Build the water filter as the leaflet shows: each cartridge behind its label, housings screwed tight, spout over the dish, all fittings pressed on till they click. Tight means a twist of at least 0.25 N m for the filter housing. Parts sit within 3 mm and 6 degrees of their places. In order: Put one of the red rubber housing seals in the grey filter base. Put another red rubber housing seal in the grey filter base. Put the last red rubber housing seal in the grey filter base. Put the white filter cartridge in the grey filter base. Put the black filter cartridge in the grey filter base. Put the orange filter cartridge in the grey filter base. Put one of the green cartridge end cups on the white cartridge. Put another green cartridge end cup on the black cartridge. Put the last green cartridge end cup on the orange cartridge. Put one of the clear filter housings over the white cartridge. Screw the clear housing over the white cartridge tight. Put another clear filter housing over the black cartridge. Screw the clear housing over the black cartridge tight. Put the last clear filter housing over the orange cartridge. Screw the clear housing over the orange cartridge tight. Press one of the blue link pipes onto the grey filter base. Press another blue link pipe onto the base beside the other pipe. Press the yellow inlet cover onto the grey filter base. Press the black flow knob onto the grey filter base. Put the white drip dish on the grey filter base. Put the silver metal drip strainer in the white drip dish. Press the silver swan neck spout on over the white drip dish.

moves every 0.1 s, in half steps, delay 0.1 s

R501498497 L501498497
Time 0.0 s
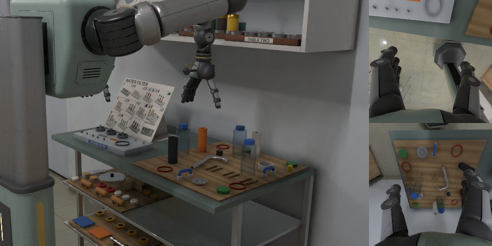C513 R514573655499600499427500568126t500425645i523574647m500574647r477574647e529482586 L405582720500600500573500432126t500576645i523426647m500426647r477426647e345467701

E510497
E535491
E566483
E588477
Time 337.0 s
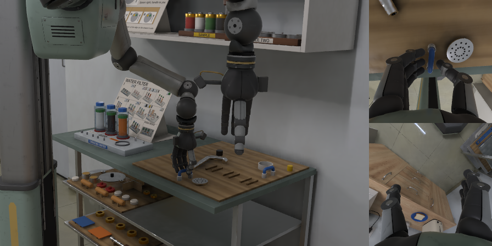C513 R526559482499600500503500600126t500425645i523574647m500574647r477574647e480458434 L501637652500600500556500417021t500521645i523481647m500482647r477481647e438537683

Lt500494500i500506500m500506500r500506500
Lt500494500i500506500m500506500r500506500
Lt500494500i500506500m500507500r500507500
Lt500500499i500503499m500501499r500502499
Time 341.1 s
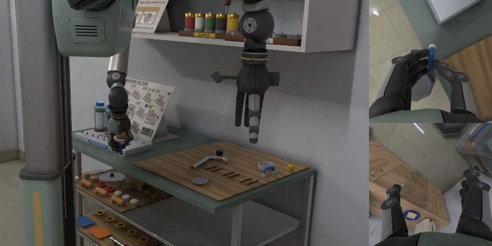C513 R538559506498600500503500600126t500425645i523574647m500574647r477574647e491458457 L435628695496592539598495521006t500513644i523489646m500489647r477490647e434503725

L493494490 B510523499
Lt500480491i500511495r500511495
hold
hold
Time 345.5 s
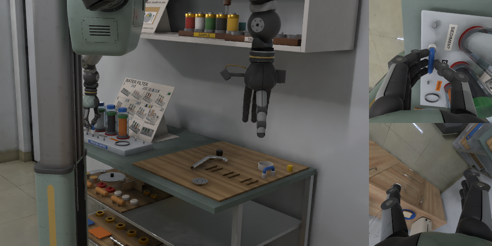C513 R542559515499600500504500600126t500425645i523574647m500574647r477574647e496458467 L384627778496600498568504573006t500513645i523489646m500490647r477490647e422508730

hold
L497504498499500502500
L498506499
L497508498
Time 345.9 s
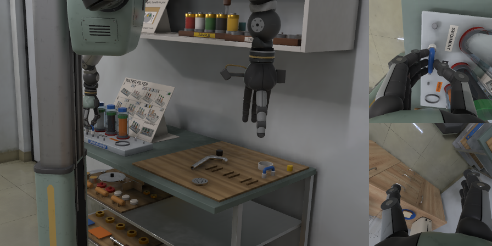C513 R542559515499600500504500600126t500425645i523574647m500574647r477574647e496458467 L384628778495600498568505573006t500513645i523489646m500490647r477490647e422509730

L498510499
L500510497
L498510499
L498510499
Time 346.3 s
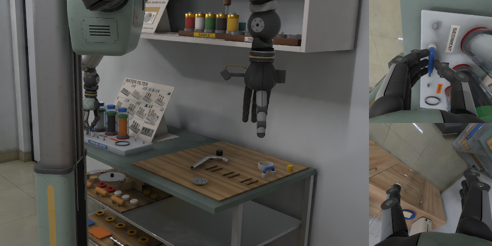C513 R542559515499600500504500600126t500425645i523574647m500574647r477574647e496458467 L384630778495600498568505573006t500513645i523489646m500489647r477490646e420511728

L498510499
L498508499
L498500499
L498498499
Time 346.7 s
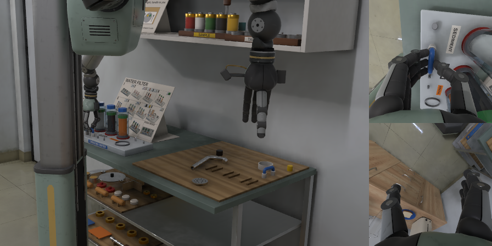C513 R542559515499600500504500600126t500425645i523574647m500574647r477574647e496458467 L384632778495600498568505573006t500513645i523489646m500489647r477490646e419514727

hold
hold
L498498499
hold
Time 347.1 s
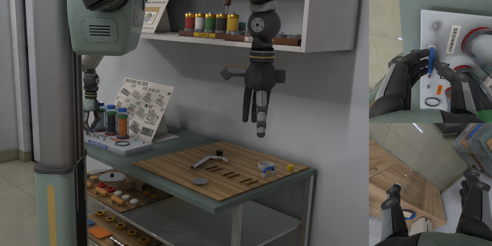C513 R542559515499600500504500600126t500425645i523574647m500574647r477574647e496458467 L384631778495600498568505573006t500513645i523489646m500489647r477490646e420513727

Lt500481491i500510496r500511496
L498496499t500491496i500505498m500506498r500505498
Lt500501500i500500501m500500501r500501500
Li500499500m500499500r500499500
hold
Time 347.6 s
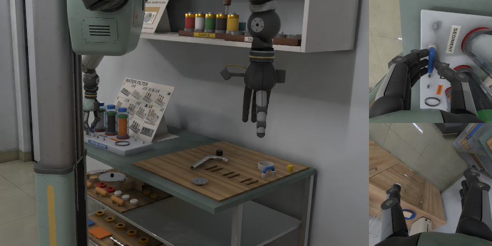C513 R542559515499600500504500600126t500425645i523574647m500574647r477574647e496458467 L384631778495600498568505573008t500514645i523489647m500489647r477489647e420513727

Lt500500499i500499499m500499499r500499499
Lt500501499i500499499m500499499r500499499
Lt500505499i500495499m500494499r500494499
Lt500510500i500491500m500490500r500491500
Lt500510501i500490501m500490500r500490501
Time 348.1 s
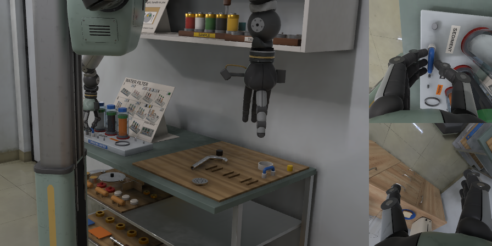C513 R542559515499600500504500600126t500425645i523574647m500574647r477574647e496458467 L384631778495600498568505573015t500518644i523485646m500485646r477485646e420513727

Lt500507501
Li500496500r500496500
Lt500501500
hold
hold
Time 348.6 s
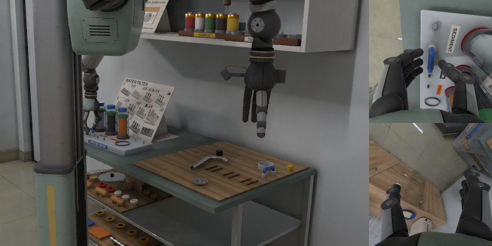C513 R542559515499600500504500600126t500425645i523574647m500574647r477574647e496458467 L384631778495600498568505573031t500525645i523476646m500476647r477476646e420513727

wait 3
L500498497
hold
hold
L497496498
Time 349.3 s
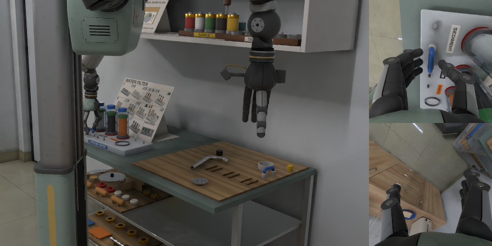C513 R542559515499600500504500600126t500425645i523574647m500574647r477574647e496458467 L384631778495600498568505573031t500525645i523476646m500476647r477476646e420512728

L497480498t500502500i500498500m500498500r500498500
L499460494
L506456477498492496500t500502500m500498500
L511464454497482493500
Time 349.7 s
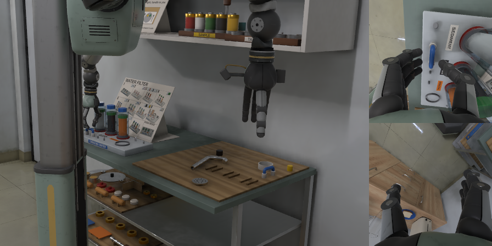C513 R542559515499600500504500600126t500425645i523574647m500574647r477574647e496458467 L384626777495600498568505573034t500527645i523475646m500475647r477475646e423507731

L522480425497470490500
L533496403498460489500
L543516388501452488500
L553532383502448487500
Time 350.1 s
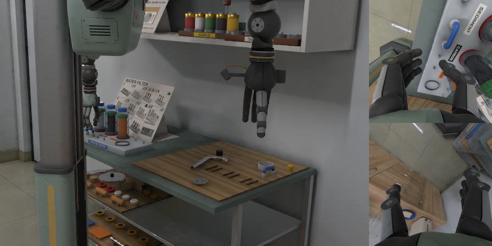C513 R542559515499600500504500600126t500425645i523574647m500574647r477574647e496458467 L390623760503600497548502588035t500527645i523474646m500474647r477474646e431498736

L559538380504446488500
L564538384505444489500
L571534391506446492500
L578530391506446495500
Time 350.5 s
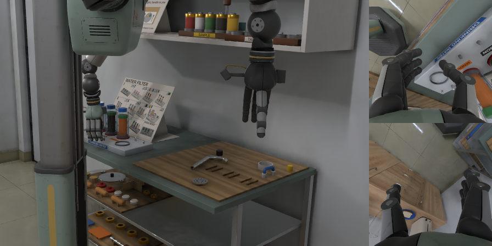C513 R542559515499600500504500600126t500425645i523574647m500574647r477574647e496458467 L404632735512599504508495600035t500527645i523474646m500474647r477474646e435497737

L587520400508450499500
L596514404509454501500
L606506414506458502500
L612498423506462502500
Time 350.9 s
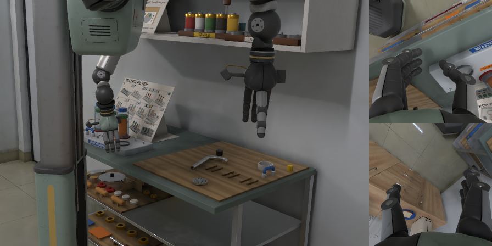C513 R542559515499600500504500600126t500425645i523574647m500574647r477574647e496458467 L424636714510599514471489595035t500527645i523474646m500474647r477474646e437499737

L616492435507468500500
L621488442504472498500
L623486448504478495500
L624484454504482491500
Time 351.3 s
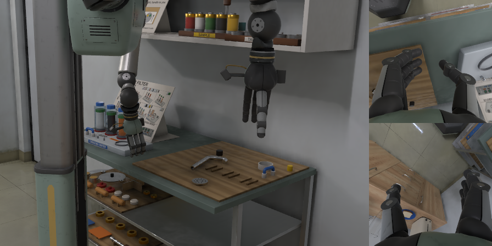C513 R542559515499600500504500600126t500425645i523574647m500574647r477574647e496458467 L450634700506598520449486585035t500527645i523474646m500474647r477474646e442501737

L625486457504486488500
L622488460503492485500
L627490461503496482500
L623492463501498481500
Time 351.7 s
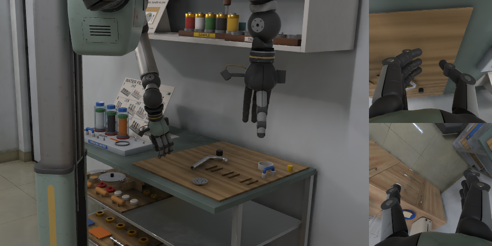C513 R542559515499600500504500600126t500425645i523574647m500574647r477574647e496458467 L478632691514596524440489580035t500527645i523474646m500474647r477474646e445509734

L627492464501500481500e520556475
L626494465501502481500
L625496467500506483500
L628496466496508485500
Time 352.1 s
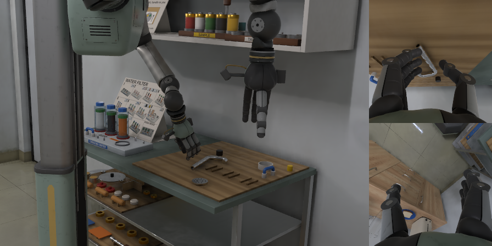C513 R542559515499600500504500600126t500425645i523574647m500574647r477574647e496458467 L506631683527593525440496580035t500527645i523474646m500474647r477474646e449521729

L628494469495508489500
L629494472495508494500
L629492472491506499500
L629490472488506506500
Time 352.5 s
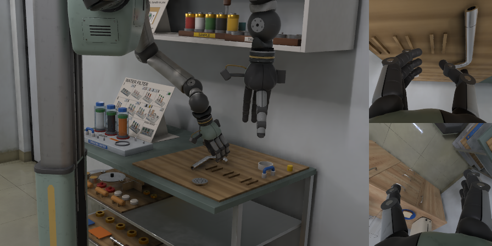C513 R542559515499600500504500600126t500425645i523574647m500574647r477574647e496458467 L535630677535592520445503583035t500527645i523474646m500474647r477474646e457534720

L630486473487504515500e598552418
L628484474486500522500
L613482473487498525500
L596484473487496528500
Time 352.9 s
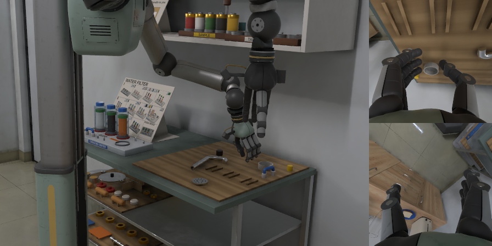C513 R542559515499600500504500600126t500425645i523574647m500574647r477574647e496458467 L564627671523597509445505583035t500527645i523474646m500474647r477474646e476544703

L575488475489494526500
L558494478491492523500
L536504484494492518500
L523510489496494512500
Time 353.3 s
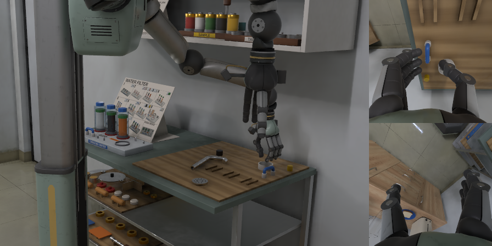C513 R542559515499600500504500600126t500425645i523574647m500574647r477574647e495458467 L580626665505600502441501580035t500527645i523474646m500474647r477474646e502540685

L508508496
L502502501502498501500
hold
hold
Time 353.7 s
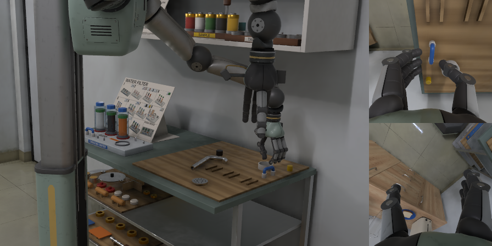C513 R542559515499600500504500600126t500425645i523574647m500574647r477574647e495458467 L582627664500600501439499579035t500527645i523474646m500474647r477474646e510536679

hold
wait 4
L496498502
L495498504
hold
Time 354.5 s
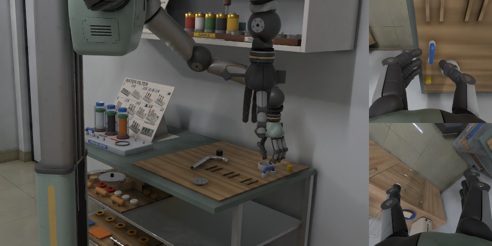C513 R542559515499600500504500600126t500425645i523574647m500574647r477574647e495458467 L582628664500600501439499579035t500527645i523474646m500474647r477474646e510536679

hold
hold
L498510503498498499500
L500522507
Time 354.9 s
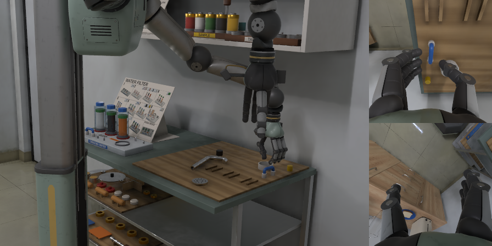C513 R542559515499600500504500600126t500425645i523574647m500574647r477574647e495458467 L582628665500600501439499579035t500527645i523474646m500474647r477474646e510536679

L498530506499498502500
L499530502
L497526500
L497522500
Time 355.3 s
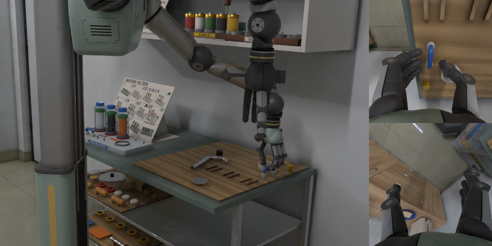C513 R542559515499600500504500600126t500425645i523574647m500574647r477574647e495458467 L582635666499600500437499578035t500527645i523474646m500474647r477474646e511535677

L497512500
hold
hold
hold
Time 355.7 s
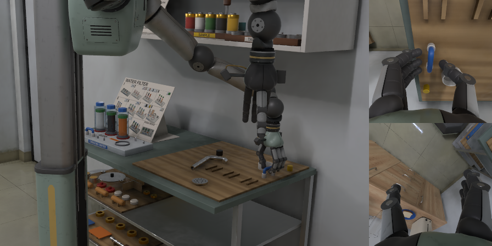C513 R542559515499600500504500600126t500425645i523574647m500574647r477574647e495458467 L582637666500600501437499578035t500527645i523474646m500474647r477474646e512535675

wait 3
Lt500496500i500503500m500504500r500503500
Lt500495500i500505500m500505500r500505500
Lt500495500m500505500
Lt500495500i500505500m500505500r500505500
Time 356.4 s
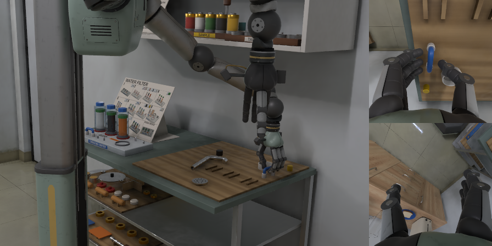C513 R542559515499600500504500600126t500425645i523574647m500574647r477574647e495458467 L582637666500600501437499578029t500524645i523477646m500477647r477477646e512535675

Lt500495500i500505500m500505500r500505500
Lt500495500i500505500m500505500r500505500
Lt500495500i500505500m500505500r500505500
Lt500495500i500505500m500505500r500505500
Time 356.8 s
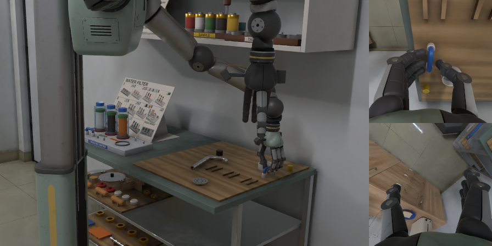C513 R542559515499600500504500600126t500425645i523574647m500574647r477574647e495458467 L582637666500600501437499578019t500519645i523483646m500483647r477483646e512536675

Lt500495500i500505500m500505500r500505500
Lt500495500i500505500m500505500r500505500
Lt500495500i500505500m500506500r500505500
Lt500501500i500505500m500501500r500505500
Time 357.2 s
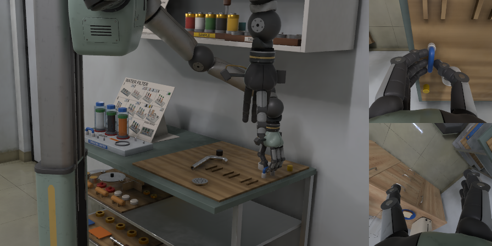C513 R542559515499600500504500600126t500425645i523574647m500574647r477574647e495458467 L582637666500600501437499578010t500515645i523487647m500488647r477488647e512535675

Lt500492497i500503499m500504498r500503499
Lt500484492i500506496m500508496r500507496
Lt500477488i500509495m500511495r500509495
Lt500479489
Lt500480490i500511496r500510496
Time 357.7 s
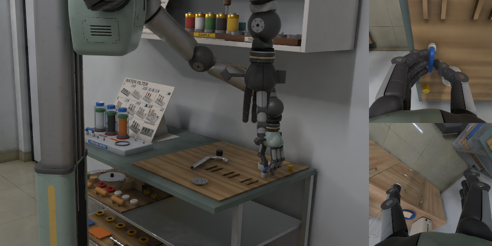C513 R542559515499600500504500600126t500425645i523574647m500574647r477574647e495458467 L582637666500600501437499578007t500513644i523489646m500489647r477489646e512535675

L494488501
L493472503501504498500t500481491
L485462511503514500500
L465464521507530500500
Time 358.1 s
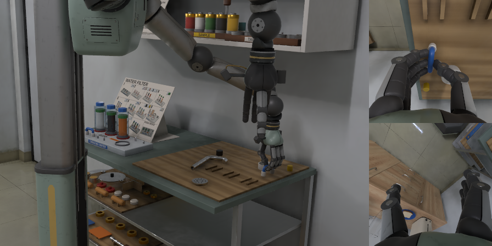C513 R542559515499600500504500600126t500425645i523574647m500574647r477574647e495458467 L582635666500600501438499579006t500513644i523489646m500489647r477489646e510536677

L441472534513546499500
L413484546518560498500
L392494550521564495500
L381498549524560495500
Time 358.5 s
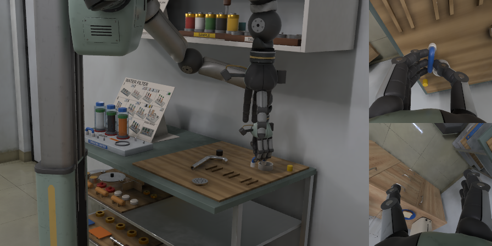C513 R542559515499600500504500600126t500425645i523574647m500574647r477574647e495458467 L570629673503599510467491594006t500513644i523489646m500489647r477489646e499540690

L371500545525554493500
L369500539520546492500
L368498533516538494500
L371498528515530496500
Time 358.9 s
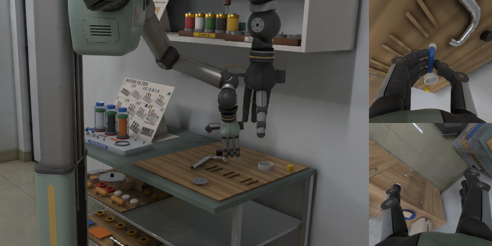C513 R542559515499600500504500600126t500425645i523574647m500574647r477574647e495458467 L547629682513596523502477597006t500513644i523489646m500489647r477489646e476537712

L370500523514524498500
L370500520510518500500
L368502519506514505500
L367504517505510506500
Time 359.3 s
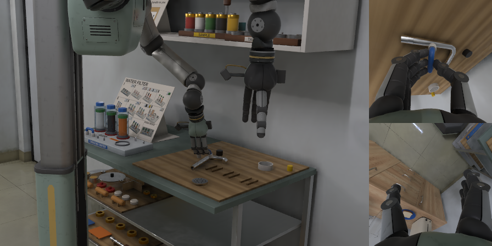C513 R542559515499600500504500600126t500425645i523574647m500574647r477574647e495458467 L515629688522593530524465591006t500513644i523489646m500489647r477489646e460524726

L371504515501506508500
L366504515500504510500
L370504512499502512500
L370502513498500513500
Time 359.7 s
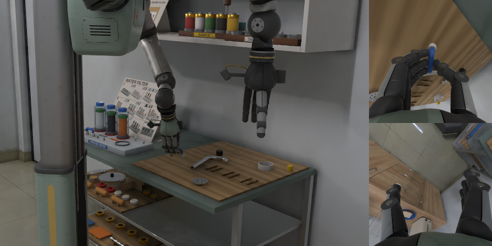C513 R542559515499600500504500600126t500425645i523574647m500574647r477574647e496458467 L486630692517594531531465588006t500513644i523489646m500489647r477489646e453512733

L370500512496500512500
L367498513496502512500
L366494512495502511500
L369490511495502511500
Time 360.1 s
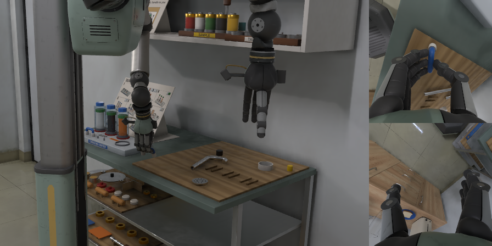C513 R542559515499600500504500600126t500425645i523574647m500574647r477574647e496458467 L457630695508595529536470589006t500513644i523489646m500489647r477489646e449506736

L370488512493504510500
L367484513494508508500
L373482515495508506500
L385482513494508505500
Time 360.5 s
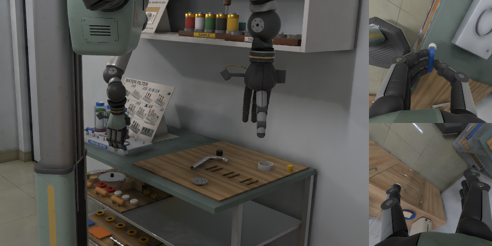C513 R542559515499600500504500600126t500425645i523574647m500574647r477574647e496458467 L428627698501597524541478588006t500513644i523489646m500489647r477489646e443503736

L400482509495508504500
L417482506496508502500
L445488505
L474494501
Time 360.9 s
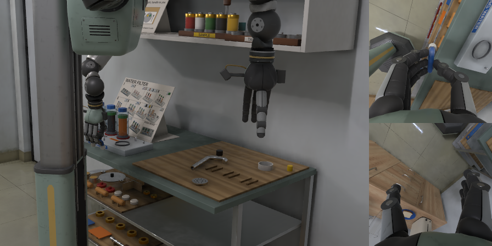C513 R542559515499600500504500600126t500425645i523574647m500574647r477574647e496458467 L406623700499598520547483586006t500513644i523489646m500489647r477489646e437503735

hold
hold
hold
hold
